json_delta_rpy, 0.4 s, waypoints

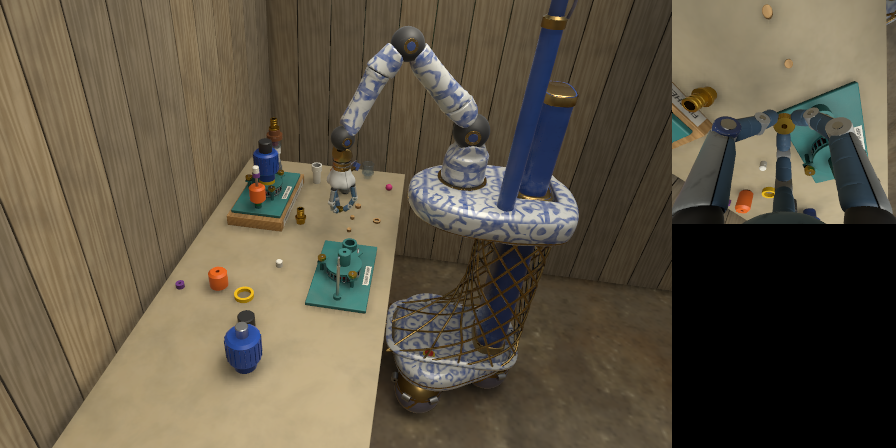R 450 96 127, 0 0 -100, -55 84 -1, 19, tips 0 -16 146, 14 9 146, -17 9 146. Base. Camera 293 1491 1042, 10 -81 -57, -99 -14 3

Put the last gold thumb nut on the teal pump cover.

{"arm": {"position": {"x": -38.7, "y": 66.2, "z": 10.8}, "rotation": {"roll": 0.2, "pitch": 0.2, "yaw": 42.0}, "grip": 0.03, "thumb": {"thumb_x": 0.0, "thumb_y": 12.8, "thumb_z": -5.9}, "index": {"index_x": -15.0, "index_y": -10.0, "index_z": -9.0}, "middle": {"middle_x": 16.0, "middle_y": -9.0, "middle_z": -9.0}}, "base": {"forward": 0.0, "left": -0.4, "turn_left": 0.0}}
